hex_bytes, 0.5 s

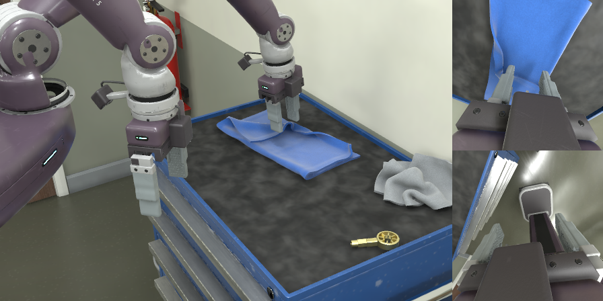R -120 483 754, 0 100 0, -30 0 -95, 94. L 93 630 1236, 8 99 8, -72 11 -69, 46. Camera 708, -3 49 87, 100 6 0

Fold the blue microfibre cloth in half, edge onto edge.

80080080080080080000058C92F8A67057BA3E58B1
